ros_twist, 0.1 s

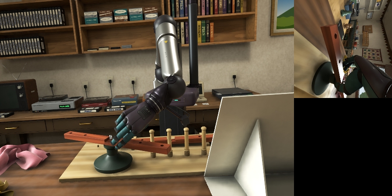R 687 14 101, -5 -74 -67, 100 -7 0, 47, tips 15 16 124, 24 78 125, 6 78 126, -10 41 64, -21 39 58. Base. Camera 1226 305 348, -92 -34 -19, -33 94 -7

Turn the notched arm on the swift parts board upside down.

twist: {linear: {x: -0.013, y: -0.003, z: 0.103}, angular: {x: -0.01, y: 0.01, z: 0.04}}
gripper: {position: 0.047}
thumb: {thumb_x: 0.000, thumb_y: 0.000, thumb_z: 0.000}
index: {index_x: 0.000, index_y: 0.000, index_z: 0.000}
middle: {middle_x: 0.000, middle_y: 0.000, middle_z: 0.000}
ring: {ring_x: 0.000, ring_y: 0.000, ring_z: 0.000}
little: {little_x: 0.000, little_y: 0.000, little_z: 0.000}
cmd_vel: {linear: {x: 0.000, y: 0.000}, angular: {z: 0.00}}
